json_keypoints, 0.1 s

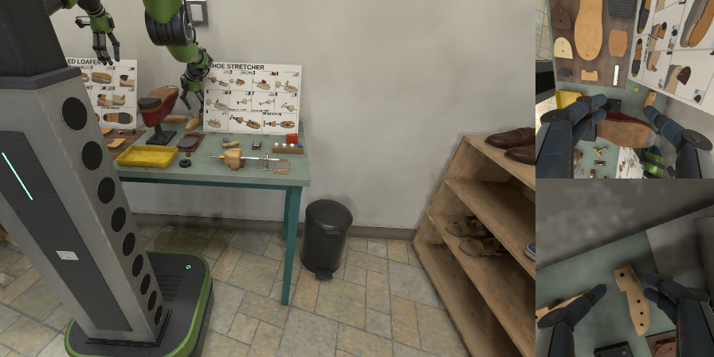R 578 -130 869, 15 0 -99, -25 -97 -4, 49, tips 0 -34 145, 12 33 147, -12 33 147. L 439 118 1093, 0 0 -100, 100 2 0, 50, tips 0 34 145, 12 -33 147, -12 -33 147. Base. Camera -580 -518 1265, 83 3 -56, 5 -100 2
{"right": {"points": [559.8, -130.0, 987.3, 586.6, -96.1, 870.2, 569.1, -162.9, 867.2], "thumb": [0.0, -33.5, 145.1], "index": [11.5, 32.7, 146.6], "middle": [-11.5, 32.7, 146.6]}, "left": {"points": [439.4, 118.4, 1213.4, 474.1, 119.1, 1093.3, 403.9, 117.9, 1093.5], "thumb": [0.0, 34.4, 145.1], "index": [11.5, -32.9, 146.9], "middle": [-11.5, -32.9, 146.9]}, "base": [0.0, 0.0, 0.000]}

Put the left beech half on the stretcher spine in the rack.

{"right": {"points": [557.3, -130.5, 980.5, 584.0, -96.7, 863.2, 566.6, -164.0, 860.5], "thumb": [0.0, -33.0, 145.2], "index": [11.5, 32.3, 146.7], "middle": [-11.5, 32.3, 146.7]}, "left": {"points": [439.5, 118.2, 1213.4, 474.2, 119.0, 1093.2, 403.9, 117.8, 1093.5], "thumb": [0.0, 34.4, 145.0], "index": [11.5, -33.2, 146.9], "middle": [-11.5, -33.2, 146.9]}, "base": [0.1, 0.0, 0.000]}
